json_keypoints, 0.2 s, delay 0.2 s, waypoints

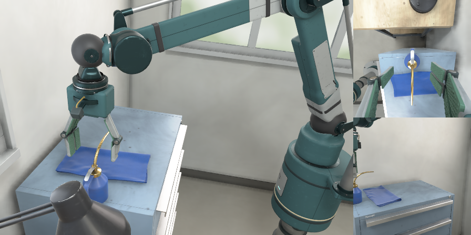R 858 505 185, 1 0 -100, 100 -5 1, 115. Camera 550 1191 718, 9 -87 -48, -98 -15 9
{"arm": {"points": [856.9, 504.3, 305.1, 790.1, 507.8, 184.7, 925.1, 501.5, 185.4]}}

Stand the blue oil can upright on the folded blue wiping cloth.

{"arm": {"points": [858.1, 504.5, 225.1, 790.2, 509.2, 105.3, 925.0, 500.0, 104.8]}}
